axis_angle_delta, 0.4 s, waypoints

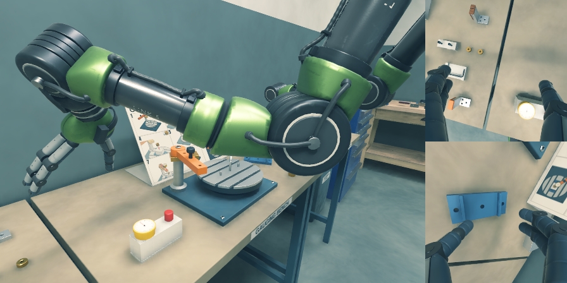R 638 -226 85, 40 24 -88, 65 61 46, 68, tips 0 -43 146, 12 42 147, -12 42 147. L 511 535 209, 37 23 -90, 26 -96 -13, 126, tips 0 75 145, 12 -74 147, -12 -74 147. Base. Camera 9 629 427, 71 -64 -31, -66 -75 3

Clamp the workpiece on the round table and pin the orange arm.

right position: 0.2 0.3 -1.1; rotation: -0.32 0.03 0.95 39.4; gripper: 6.9; thumb: 0.0 -0.1 0.0; index: 0.0 0.0 0.0; middle: 0.0 0.0 0.0
left position: 0.0 0.0 0.0
